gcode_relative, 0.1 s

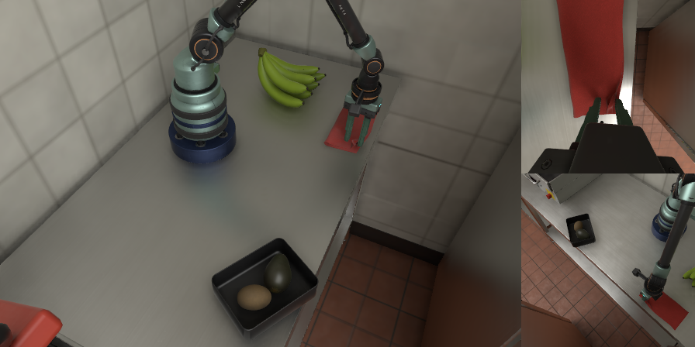R 368 159 21, -1 0 -100, 99 -11 -1, 26. Camera 501 -679 759, -30 61 -73, 90 44 0

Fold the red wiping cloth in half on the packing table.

G91 G1 X9.2 Y-3.0 Z-0.7 A0.0 B0.0 C1.1 S26.3
